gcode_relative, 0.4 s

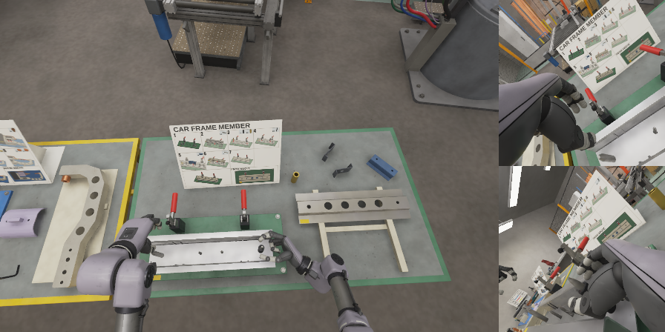R 328 -47 118, -4 100 -1, 100 4 0, 40, tips 15 19 124, 23 74 125, 5 74 125, -11 40 66, -27 38 59. L 341 281 262, 0 0 -100, -100 0 0, 44, tips 15 -17 124, 23 -76 125, 5 -76 125, -11 -40 66, -27 -37 59. Base. Head 0 64. Camera 222 0 985, 44 0 -90, 0 -100 0

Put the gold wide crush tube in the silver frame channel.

T1 G91 G1 X1.0 Y-11.4 Z17.3 A0.0 B0.0 C0.0 S39.8
T2 G91 G1 X0.0 Y0.0 Z0.0 A0.0 B0.0 C0.0 S43.8
